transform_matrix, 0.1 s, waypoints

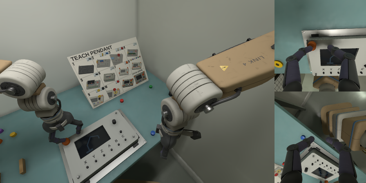R 268 -82 101, 0 0 -100, -99 17 0, 32, tips 0 -25 146, 0 24 147. L 293 300 74, -1 2 -100, 65 -76 -2, 41, tips 0 29 146, 0 -29 144. Base. Camera 97 6 564, 70 5 -72, 7 -100 0
right matrix: -0.172 -0.985 0.001 0.268 -0.985 0.172 0.000 -0.082 -0.001 -0.001 -1.000 0.101; gripper: 0.032; thumb: 0.000 -0.025 0.146; index: 0.000 0.024 0.147
left matrix: 0.757 0.653 -0.011 0.293 0.653 -0.757 0.019 0.300 0.004 -0.022 -1.000 0.074; gripper: 0.041; thumb: 0.000 0.029 0.146; index: 0.000 -0.029 0.144
base: 0.000 0.000 0.000

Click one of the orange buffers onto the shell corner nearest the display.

right matrix: -0.181 -0.984 0.000 0.269 -0.984 0.181 0.006 -0.081 -0.006 0.001 -1.000 0.101; thumb: 0.000 -0.024 0.146
left matrix: 0.756 0.654 0.000 0.292 0.654 -0.756 0.002 0.303 0.001 -0.002 -1.000 0.080; gripper: 0.040; index: 0.000 -0.028 0.147
base: 0.000 0.000 -0.002
